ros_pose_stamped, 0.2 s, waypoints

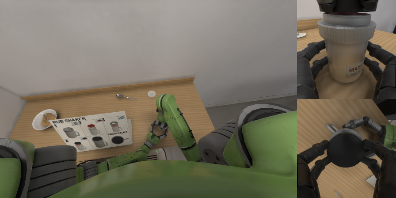R 292 -139 141, -6 -6 -100, -71 71 0, 62, tips 19 -40 146, 18 37 146, -18 36 146, -18 -40 146. L 288 -137 50, 70 -71 -9, -71 -71 0, 68, tips 19 41 146, 18 -43 146, -18 -43 146, -18 41 146. Base. Head -8 60. Camera 97 -10 814, 49 -7 -87, -14 -99 0
right_pose: {position: {x: 0.2919, y: -0.1388, z: 0.1408}, orientation: {x: 0.382, y: -0.923, z: 0.018, w: 0.041}}
right_gripper: {position: 0.0617}
right_thumb: {thumb_x: 0.0191, thumb_y: -0.0402, thumb_z: 0.1465}
right_index: {index_x: 0.0184, index_y: 0.0375, index_z: 0.1464}
right_middle: {middle_x: -0.0184, middle_y: 0.0365, middle_z: 0.1462}
right_ring: {ring_x: -0.0184, ring_y: -0.0398, ring_z: 0.1464}
left_pose: {position: {x: 0.2877, y: -0.1371, z: 0.0503}, orientation: {x: 0.682, y: -0.283, z: 0.623, w: 0.259}}
left_gripper: {position: 0.0680}
left_thumb: {thumb_x: 0.0187, thumb_y: 0.0411, thumb_z: 0.1462}
left_index: {index_x: 0.0184, index_y: -0.0429, index_z: 0.1465}
left_middle: {middle_x: -0.0184, middle_y: -0.0428, middle_z: 0.1462}
left_ring: {ring_x: -0.0184, ring_y: 0.0412, ring_z: 0.1462}
base: {forward: 0.0000, left: 0.0000, turn_left: 0.000}
head: {pan: -0.140, tilt: 1.048}

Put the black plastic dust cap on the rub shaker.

right_pose: {position: {x: 0.2922, y: -0.1388, z: 0.1389}, orientation: {x: 0.382, y: -0.923, z: 0.018, w: 0.041}}
right_gripper: {position: 0.0467}
right_thumb: {thumb_x: 0.0188, thumb_y: -0.0237, thumb_z: 0.1441}
right_index: {index_x: 0.0194, index_y: 0.0116, index_z: 0.1400}
right_middle: {middle_x: -0.0174, middle_y: 0.0115, middle_z: 0.1402}
right_ring: {ring_x: -0.0174, ring_y: -0.0138, ring_z: 0.1404}
left_pose: {position: {x: 0.2879, y: -0.1370, z: 0.0507}, orientation: {x: 0.682, y: -0.283, z: 0.623, w: 0.260}}
left_gripper: {position: 0.0532}
left_thumb: {thumb_x: 0.0188, thumb_y: 0.0072, thumb_z: 0.1372}
left_index: {index_x: 0.0174, index_y: 0.0071, index_z: 0.1285}
left_middle: {middle_x: -0.0194, middle_y: 0.0060, middle_z: 0.1283}
left_ring: {ring_x: -0.0194, ring_y: -0.0070, ring_z: 0.1300}
base: {forward: -0.0001, left: -0.0002, turn_left: 0.000}
